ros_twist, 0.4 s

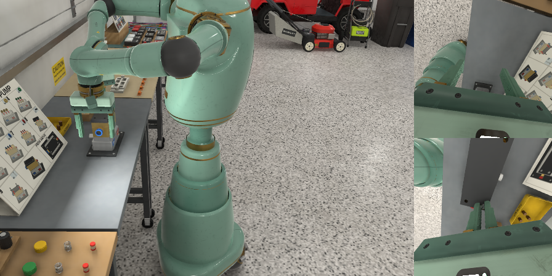R 395 -42 1006, 0 0 -100, 95 31 0, 9. L 399 328 1069, 0 0 -100, 98 -21 0, 77. Base. Camera 331 1276 1567, -24 -84 -49, -97 25 4

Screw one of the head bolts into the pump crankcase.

right_twist: {linear: {x: 0.000, y: 0.001, z: -0.003}, angular: {x: 0.00, y: 0.02, z: -1.54}}
right_gripper: {position: 0.007}
left_twist: {linear: {x: 0.000, y: 0.000, z: 0.000}, angular: {x: 0.00, y: 0.00, z: 0.00}}
left_gripper: {position: 0.077}
cmd_vel: {linear: {x: 0.000, y: 0.000}, angular: {z: 0.000}}
